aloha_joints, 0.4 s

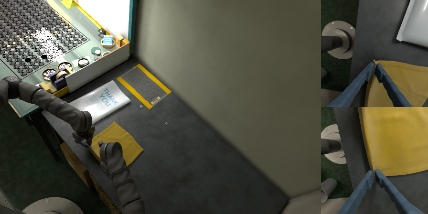R joints 68 36 -87 105 -142 102 -53, 477 -136 40, 0 0 -100, 100 0 0, 3. L joints 67 26 -86 100 102 -105 17, 477 61 40, 0 0 -100, 100 0 0, 3. Camera 245 -434 1272, 47 27 -84, 68 -72 15
[1.167, 0.448, -1.506, 1.738, 1.779, -1.840, 0.293, 0.02, 1.178, 0.636, -1.521, 1.831, -2.479, 1.777, -0.919, 0.02]

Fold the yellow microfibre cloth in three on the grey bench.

[1.211, 0.418, -1.491, 1.632, 1.923, -1.884, 0.237, 0.00, 1.226, 0.601, -1.514, 1.727, -2.378, 1.830, -1.021, 0.01]
